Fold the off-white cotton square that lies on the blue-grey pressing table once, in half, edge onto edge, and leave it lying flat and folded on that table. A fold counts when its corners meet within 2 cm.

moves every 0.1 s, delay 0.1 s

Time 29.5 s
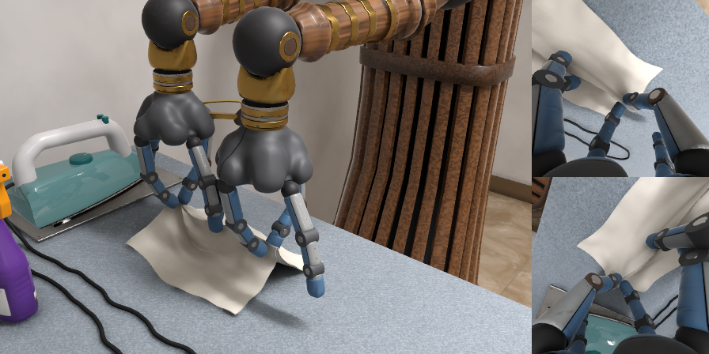C525 R463602449496600496421495439000t500491679i618501676m501510679r384500677e523514538 L498602411496600496580505560000t500519677i616501677m500500676r385500677e576519486

hold
hold
hold
R500499502
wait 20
R497490499499500501500 L497489497
R493479495498500502500 L493478493498499502500
R489471490496499504500 L488470489496500504500
R485467487494499506500 L486467487494500506500
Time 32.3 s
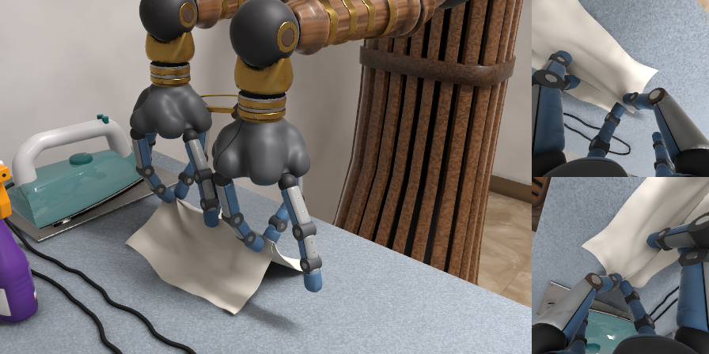C525 R461596447494600494421492440000t500491679i617501676m501510679r384500677e523514538 L496596408494600494579508560000t500519677i616501677m500500676r385500677e575519485

R482466483490499509500 L482466483491499510500
R483472484488500512500 L483472484489499512500e503504509
R498487499487500513500 L498487499488500513500e519515525
R515502515487499513500 L515502515487500513500
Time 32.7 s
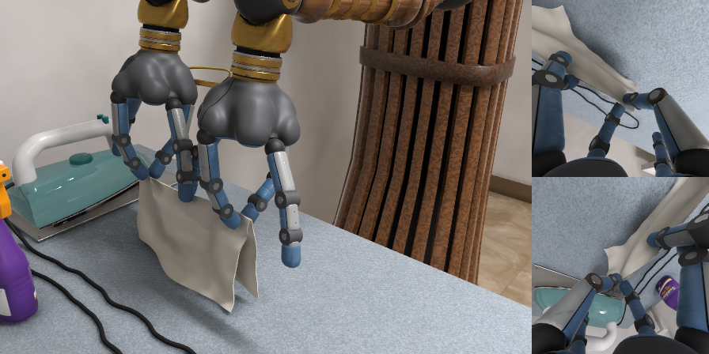C525 R453583439480596480423472443000t500491679i617501676m501510679r384500677e526518544 L488583401479596480577528557000t500519677i616501677m500500676r385500677e579522491

R523513525487499514500 L524512524487499513500
R525517527487500513500 L526517527487499512500
R526523527488500511500 L527523527488500511500
R525528526489499511500 L526528526489500511500
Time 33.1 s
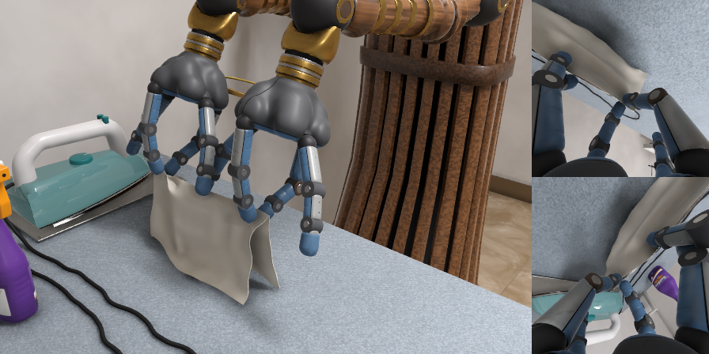C525 R463588449463585463431448450000t500491679i616501677m501510679r384500677e530530574 L498588410463585463569552550000t500519677i616500677m500500676r384500677e604532509

R524531525490499510500 L525532526491500510500
R525532525492499508500 L526533526492500509500
R526529526493499507500 L526529526493500508500
R526524526493499506500 L527525527494500507500
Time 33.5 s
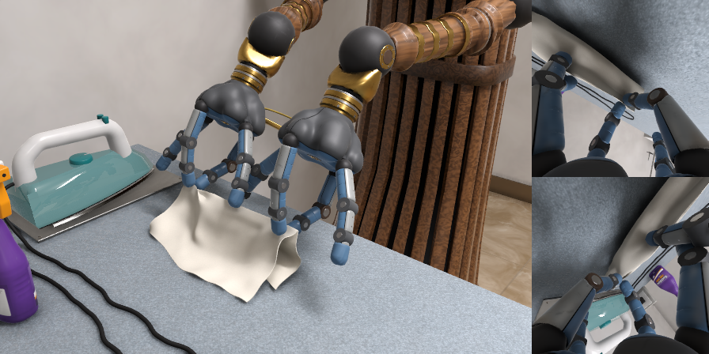C525 R473601459452574453439433458000t500491679i616500677m501511679r384500677e526533596 L508601421452574453561567542000t500519677i616500677m500499676r385500677e623533521

R523517524495499504500 L524517525495500505500
R519510520497500503500 L520510520496500503500
R512504512498500502500 L511504512498500502500
L504501505
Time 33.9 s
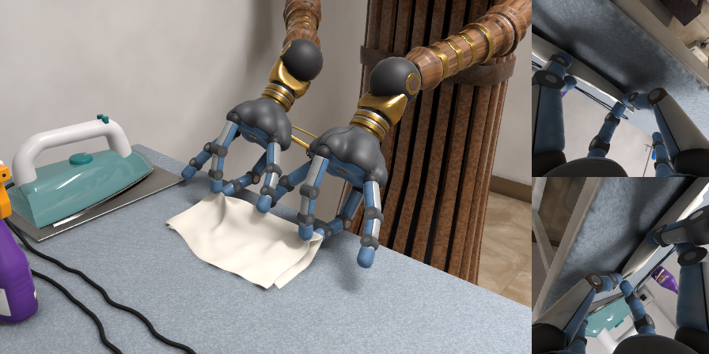C525 R482607468448567447444427462000t500491679i616500677m501511679r384500677e523533606 L517608430448568448557573538000t500519677i616500677m500499676r385500677e634532528

R500500500
hold
hold
hold
